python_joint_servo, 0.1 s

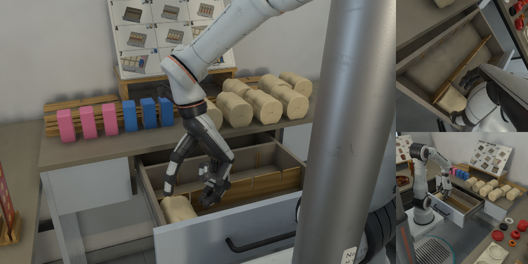R joints -20 0 127 -26 79 81, 384 146 103, -25 49 -84, 0 -86 -50, 79, tips 21 16 177, 33 117 178, 9 117 178, -14 57 94, -30 56 85. Torso joints 390. Base. Camera -231 335 583, 85 -30 -44, -34 -94 -1
arm.servo_j([-0.346, 0.001, 2.214, -0.450, 1.379, 1.413])
arm.gripper.move(0.079)
arm.move_thumb(0.021, 0.016, 0.177)
arm.move_index(0.033, 0.117, 0.178)
arm.move_middle(0.009, 0.117, 0.178)
arm.move_ring(-0.014, 0.057, 0.094)
arm.move_little(-0.030, 0.056, 0.085)
torso.move(0.390)
base.move(0.000, 0.000, 0.000)

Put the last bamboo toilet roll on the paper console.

arm.servo_j([-0.359, 0.010, 2.236, -0.434, 1.336, 1.444])
arm.gripper.move(0.080)
arm.move_middle(0.010, 0.117, 0.178)
arm.move_little(-0.030, 0.055, 0.084)
